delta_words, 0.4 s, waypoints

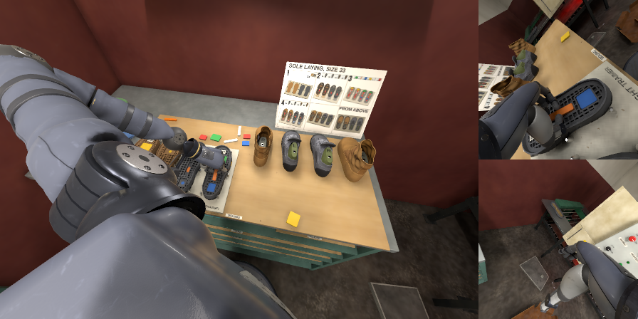R 561 279 -106, 0 100 0, 94 0 34, 96, tips 15 -12 123, 21 106 124, 4 106 125, -13 107 122, -28 104 102. L -89 592 375, 3 99 15, -99 1 13, 3, tips 17 -33 107, 18 -57 109, 6 -45 63, -10 -43 56, -22 -41 51. Base. Head 45 53. Camera 643, 0 80 60, 100 0 0

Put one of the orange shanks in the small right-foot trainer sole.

R right 0 tipaway 0t500500500 L right 0 tipaway 0 close 1t500501500i500499500r500500500l500500500 B500500500
